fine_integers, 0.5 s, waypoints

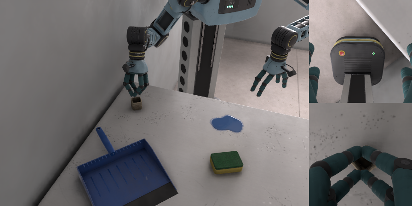R 214 -523 81, 30 -18 -94, -77 -63 -12, 0, tips 19 -4 131, 19 7 131, -19 5 131, -19 -5 131. L 411 -20 81, 0 0 -100, 0 -100 0, 112, tips 19 66 131, 19 -66 131, -19 -66 131, -19 66 131. Camera 1074 -856 789, -69 33 -64, 43 90 0
21372,-52289,8061,27497,-13411,5470,0,1856,-375,13065,1857,729,13059,-1857,539,13148,-1857,-541,13145,41059,-2003,8148,-31397,-7,34,11170,1857,6612,13103,1857,-6612,13102,-1857,-6612,13102,-1857,6615,13100

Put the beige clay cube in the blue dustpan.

21157,-52171,2826,27491,-13596,5462,5809,1856,-3763,13104,1857,3771,13097,-1857,3836,13108,-1857,-3788,13105,41052,-1998,8154,-31413,-9,25,11170,1857,6612,13103,1857,-6612,13102,-1857,-6612,13102,-1857,6615,13100
